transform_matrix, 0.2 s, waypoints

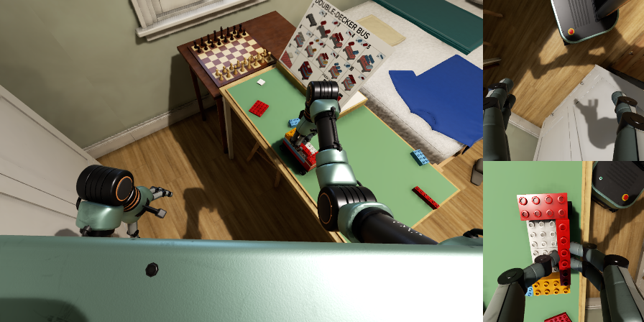R 546 -210 131, -7 0 -100, -56 83 4, 9, tips 0 -12 145, 12 14 146, -12 14 146. L 258 257 196, 0 0 -100, -93 36 0, 126, tips 0 75 145, 12 -74 147, -12 -74 147. Base. Camera 116 2 816, 46 1 -89, 2 -100 0
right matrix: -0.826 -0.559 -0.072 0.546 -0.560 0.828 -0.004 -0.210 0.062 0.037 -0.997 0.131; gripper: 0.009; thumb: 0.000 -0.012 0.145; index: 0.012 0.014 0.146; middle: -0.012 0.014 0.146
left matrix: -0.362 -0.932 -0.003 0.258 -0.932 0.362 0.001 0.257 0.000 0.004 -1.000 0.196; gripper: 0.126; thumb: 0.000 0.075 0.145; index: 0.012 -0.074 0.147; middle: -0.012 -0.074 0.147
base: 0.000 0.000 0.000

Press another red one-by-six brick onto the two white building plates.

right matrix: -0.827 -0.559 -0.060 0.548 -0.561 0.828 0.009 -0.209 0.045 0.041 -0.998 0.128; gripper: 0.000; thumb: 0.000 0.014 0.130; index: 0.012 -0.010 0.134; middle: -0.012 -0.010 0.134
left matrix: -0.362 -0.932 -0.003 0.258 -0.932 0.362 0.003 0.257 -0.001 0.004 -1.000 0.196
